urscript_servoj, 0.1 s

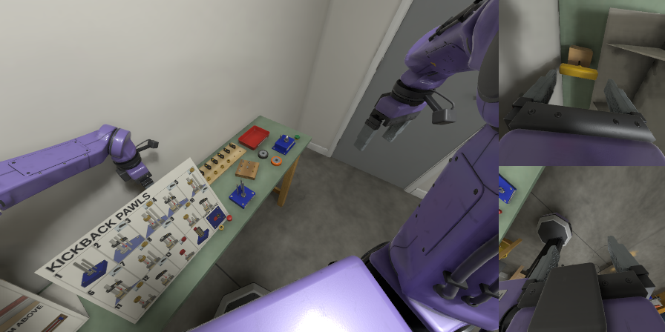R joints 170 -9 -49 111 38 -82 -30, 342 -477 372, 0 0 -100, 0 -100 0, 94. L joints 110 33 58 82 85 87 -48, 578 195 169, 0 0 -100, -89 -46 0, 91. Torso joints 835. Base. Camera 123 -27 687, 61 -22 -76, -35 -94 0
servoj([2.9617, -0.1558, -0.8506, 1.9374, 0.6660, -1.4345, -0.5166]) # right
rq_move(0) # right
servoj([1.9274, 0.5846, 1.0119, 1.4316, 1.4872, 1.5191, -0.8313]) # left
rq_move(8) # left
set_torso([0.835])
set_base([0.000, 0.000, 0.0000])

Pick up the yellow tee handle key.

servoj([1.9136, 0.5771, 1.0115, 1.4154, 1.4882, 1.5107, -0.8438]) # left
set_base([0.000, 0.000, -0.0003])
